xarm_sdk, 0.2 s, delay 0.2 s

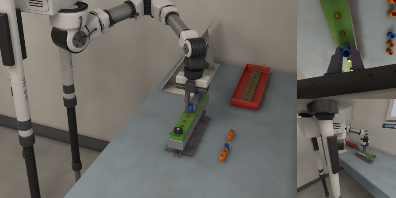R 677 59 126, 2 1 -100, 100 -2 1, 18. Base. Camera 921 -1127 797, -29 83 -47, 94 34 3
arm.set_servo_cartesian([676.9, 59.0, 125.6, 179.1, -0.5, 88.7])
arm.set_gripper_position(138)
base.move(0.0, 0.0, 0.0)

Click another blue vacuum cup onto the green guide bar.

arm.set_servo_cartesian([676.5, 58.6, 116.7, 179.5, -0.4, 88.7])
arm.set_gripper_position(0)
base.move(0.2, 0.1, 0.0)
